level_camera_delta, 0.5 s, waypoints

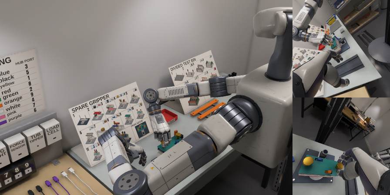R 82 925 1198, 2 100 -2, 40 -3 -91, 18, tips 15 31 124, 24 64 125, 6 64 124, -10 42 56, -22 41 51. L -44 891 984, 0 100 0, -66 0 -75, 67, tips 15 -6 124, 24 -88 126, 7 -88 126, -10 -40 66, -22 -39 59. Base. Camera 1059, 0 50 87, 100 0 0

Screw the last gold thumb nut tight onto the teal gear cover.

R500503500502500502485t502517494i498491497m500492496r500500500l501499500 L500500500500500500501t500500500i500500500m500500500r500500500l500500500 B500500500
